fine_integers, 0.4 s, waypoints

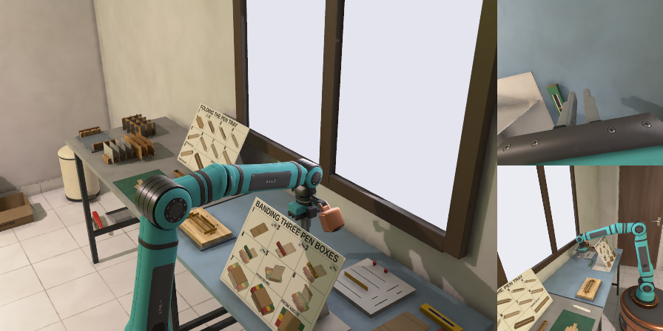R 671 239 99, -1 1 -100, 97 25 -1, 13. Base. Camera -23 -1205 1115, 29 85 -43, 94 -34 -2
67137,23934,9852,-19129,-24749,-49,1347,0,0,0

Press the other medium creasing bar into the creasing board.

73324,8669,9825,-19195,-24804,4,1347,1,1,2
